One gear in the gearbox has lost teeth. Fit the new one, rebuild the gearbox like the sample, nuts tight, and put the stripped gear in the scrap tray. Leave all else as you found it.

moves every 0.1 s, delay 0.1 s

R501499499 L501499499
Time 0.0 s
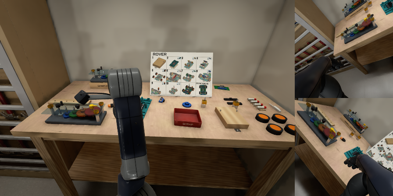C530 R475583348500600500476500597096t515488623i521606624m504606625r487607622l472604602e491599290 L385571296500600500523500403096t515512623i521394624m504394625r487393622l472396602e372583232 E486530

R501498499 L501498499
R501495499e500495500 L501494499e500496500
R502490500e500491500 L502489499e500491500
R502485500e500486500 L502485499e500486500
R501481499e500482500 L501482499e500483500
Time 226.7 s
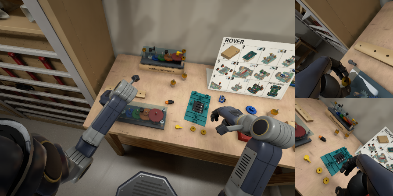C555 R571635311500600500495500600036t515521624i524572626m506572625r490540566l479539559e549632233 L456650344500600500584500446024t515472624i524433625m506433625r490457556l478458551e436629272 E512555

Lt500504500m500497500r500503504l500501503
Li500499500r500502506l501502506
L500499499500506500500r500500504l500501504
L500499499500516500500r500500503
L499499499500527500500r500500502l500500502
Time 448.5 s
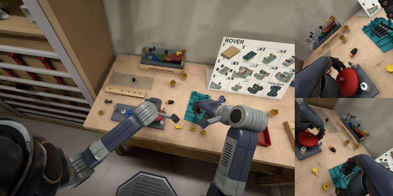C555 R556637320500600500478500598038t515521624i524573625m506574625r490540566l479539559e547632237 L508654334502600502473503404072t515495625i524409625m506409625r489457556l479458551e438630267 E512555

L500501500
L499501499i498511501m501511499
L499501498500499500500
L500501499
L500501499
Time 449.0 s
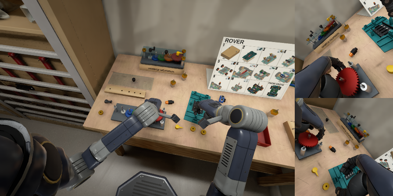C555 R556637320500600500478500598038t515521624i524573625m506574625r490540566l479539559e547632237 L508655334502600502475502403072t515495625i523409626m506408625r489457556l479458551e438631267 E512555

L499500499501501500500
L499499498501502500500
L500499498500502500500
L500500499500500500500
L499501499500499500500
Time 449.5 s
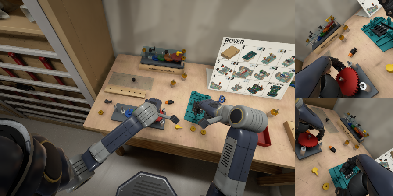C555 R556637320500600500478500598038t515521624i524573625m506574625r490540566l479539559e547632237 L508655334502600503473503404072t515495625i523409626m506408625r489457556l479458551e439631266 E512555

hold
hold
L500501499
L500503499
L499503499
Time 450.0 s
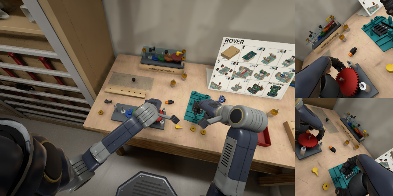C555 R556637320500600500478500598038t515521624i524573625m506574625r490540566l479539559e547632237 L508656334502600503474503404072t515495625i523409626m506408625r489457556l479458551e439631265 E512555

L499502499
L499501499
L499501499
hold
hold
